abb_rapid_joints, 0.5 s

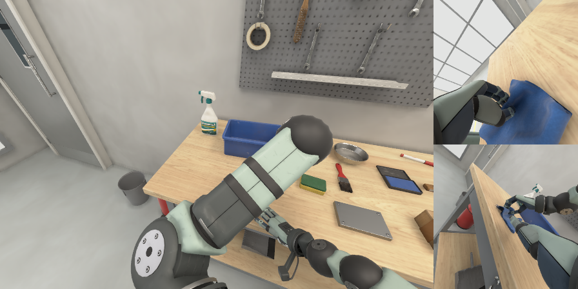R joints 96 -5 70 93 20 5 -76, 360 240 12, -3 23 -97, 10 97 22, 25, tips 46 87 63, 23 121 81, 4 128 86, -15 123 80. L joints 124 0 -33 104 4 -51 126, 345 452 14, -2 3 -100, 90 -43 -3, 6, tips 14 -34 102, 18 -52 104, 3 -53 104, -10 -51 102. Torso joints 735. Camera 91 80 583, 35 72 -60, 90 -43 0
T_ROB_R: MoveAbsJ [95.7,-5.1,69.7,92.6,19.8,4.8,-76.0], vmax, fine, tool0;
T_ROB_R: g_MoveTo 24.9;
T_ROB_R: Set_thumb [46.0,87.1,62.9];
T_ROB_R: Set_index [22.6,120.8,81.4];
T_ROB_R: Set_middle [3.6,128.3,86.2];
T_ROB_R: Set_ring [-15.3,123.2,80.4];
T_ROB_L: MoveAbsJ [123.7,0.1,-33.3,103.5,4.4,-50.6,125.9], vmax, fine, tool0;
T_ROB_L: g_MoveTo 5.7;
T_ROB_L: Set_thumb [13.7,-34.4,101.6];
T_ROB_L: Set_index [17.6,-52.1,103.9];
T_ROB_L: Set_middle [3.4,-53.4,103.5];
T_ROB_L: Set_ring [-10.0,-51.2,101.8];
Set_torso [735.3];

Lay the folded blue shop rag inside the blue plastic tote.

T_ROB_R: MoveAbsJ [95.8,-5.1,69.7,92.8,19.8,4.9,-76.0], vmax, fine, tool0;
T_ROB_R: g_MoveTo 24.7;
T_ROB_R: Set_thumb [46.7,87.4,62.1];
T_ROB_R: Set_index [22.5,121.0,81.6];
T_ROB_R: Set_middle [3.5,127.6,86.9];
T_ROB_R: Set_ring [-15.4,122.6,81.2];
T_ROB_L: MoveAbsJ [126.4,-1.2,-34.1,104.1,4.5,-52.9,124.6], vmax, fine, tool0;
T_ROB_L: g_MoveTo 0.0;
T_ROB_L: Set_thumb [13.6,-39.4,99.8];
T_ROB_L: Set_index [16.8,-45.9,103.0];
T_ROB_L: Set_middle [3.4,-49.4,103.8];
T_ROB_L: Set_ring [-10.0,-48.9,101.8];
